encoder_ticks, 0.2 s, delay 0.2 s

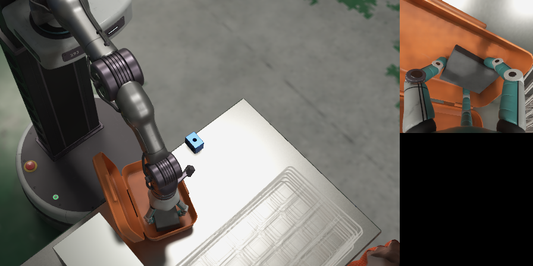R joints 8 81 56 43 18, 532 -64 27, 0 0 -100, 90 -43 0, 67, tips 0 -42 123, 34 20 123, -34 20 123. Torso joints 730. Camera 943 -397 1417, -33 34 -88, 66 75 5
2137,2967,2685,2538,2250,67,0,-42,123,34,20,123,-34,20,123,730

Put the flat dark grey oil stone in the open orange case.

2136,2970,2684,2534,2252,81,0,-49,123,42,25,123,-41,24,123,730
